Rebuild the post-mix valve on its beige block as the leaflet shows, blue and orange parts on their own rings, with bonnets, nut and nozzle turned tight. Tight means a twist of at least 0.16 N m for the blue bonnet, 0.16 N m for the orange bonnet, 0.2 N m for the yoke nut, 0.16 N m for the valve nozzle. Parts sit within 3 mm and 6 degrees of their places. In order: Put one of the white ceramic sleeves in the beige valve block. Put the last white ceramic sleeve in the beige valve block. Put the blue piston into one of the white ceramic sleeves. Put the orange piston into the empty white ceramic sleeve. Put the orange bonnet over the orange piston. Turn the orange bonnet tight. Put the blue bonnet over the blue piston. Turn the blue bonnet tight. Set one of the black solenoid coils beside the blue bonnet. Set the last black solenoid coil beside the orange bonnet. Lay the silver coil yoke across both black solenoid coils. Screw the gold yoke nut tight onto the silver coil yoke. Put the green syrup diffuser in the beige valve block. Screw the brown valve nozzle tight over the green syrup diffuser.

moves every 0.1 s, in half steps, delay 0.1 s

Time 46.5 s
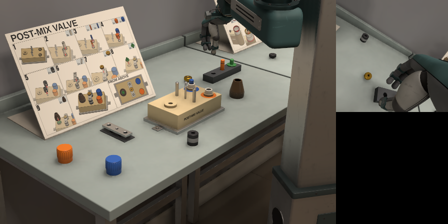C526 R542649681500600499462500593030t515524624i521569625m504569625e564510635

R549516592502516500500
R544518582502512500500
R535520568500510500500
R524522547500508500500
R517524529
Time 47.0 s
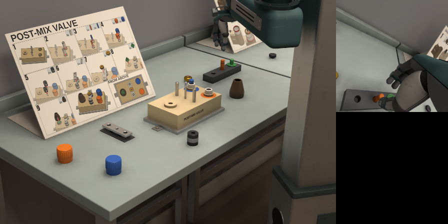C526 R553654702500600499474501597030t515524624i521569625m504569625e573520642

R509518514
R504506504502500500500
hold
hold
R498506494t500503500i500497500m500497500
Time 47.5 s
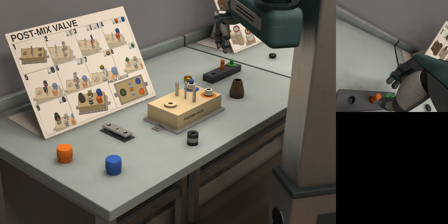C526 R554656704500600500475500597030t515524624i521569625m504569625e574523643

R495512488500498500500t500504500i500499500m500499500
R495522484t500503500i500498500m500498500
R495528486500498500500t500503500
R495536488t500503500i500497500m500496500
R498538494t500504500i500497500m500495500
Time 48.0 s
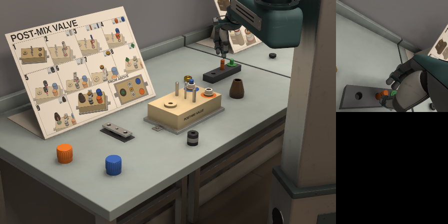C526 R553661701500600500474500596023t515528624i521567625m504567625e573526644

R500532496i500497500m500495500
R500522500t500503500i500496500m500495500
R502520496t500503500m500498502
R502518494t500503500i500496500
Rt500504500i500496500m500501503
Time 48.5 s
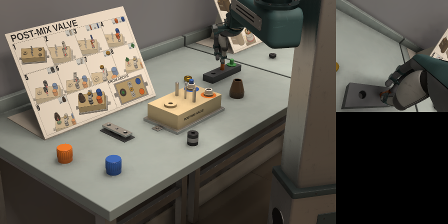C526 R553666701500600501473499596009t515534624i521561625m505554622e572531645

Rt500504500i500496500m500501503
Rt500504500i500496500m500502504
Rt500504500i500496500
Rt500504500i500496500m499503505
R500508496t500504500i500496500m499503505
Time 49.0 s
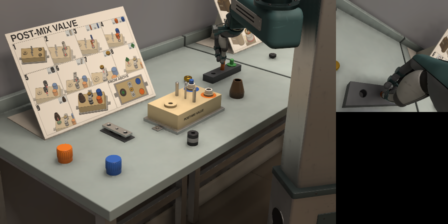C526 R553666701500600501473499596000t516539624i521555625m505549620e572531645

R500494496t500504500i500496500m499503505
R498474494t500501500i500499500m500507504
R496448492t500506498i499496498m500503501
R495430480500498500500t500511496i499493497m500498499
R489434446500494500500t501514495i499491497m500496499
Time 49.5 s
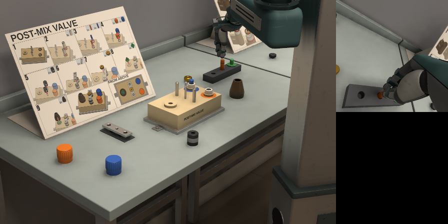C526 R553659700500600500473500596000t515542624i521552625m504553625e572525643

R482448413500490500500t501505499i500496499m500499500
R475460395498488500500t501502499i500497499
R473466391498486500500
R475472389498486500500
R474478387498484500500
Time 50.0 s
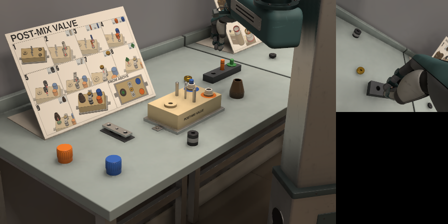C526 R548647677500600501464499593000t515543624i521552625m504551625e568509636

R472484385498482500500
R470490385500480500500
R472496383500480500500i500498499
R473500389498478500500t500503499
R475506399498480500500
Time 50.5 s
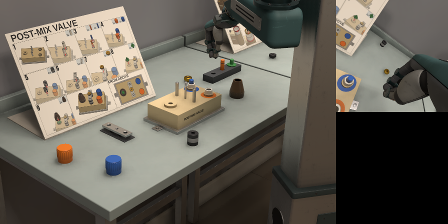C526 R541643645500600501447500585000t515543624i522552625m504551625e556503627

R478510415498482500500
R483518439498486500500
R488522461500490500500
R495516482
R498506494t501504499i499497499
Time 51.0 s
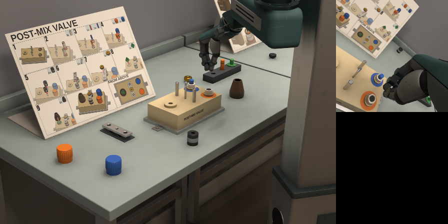C526 R537647631500600500438500579000t515543624i522552625m504551625e548507624

hold
hold
hold
R500500502t500503499
R503502514500504500500t500500499i500499500m500502501
R507502530500508500500t500492501i500507501m500509501
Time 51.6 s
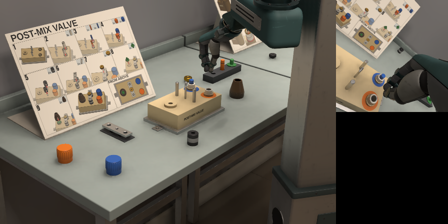C526 R537647632500600500439500579000t514542624i521553625m504552625e548508624

R512504549500512500500t500484501i501515501m500514501
R515506567500516500500t501484501i500516500m500515500
R520506585500518500500i500510499
R523506597500520500500
R525508601500520500500
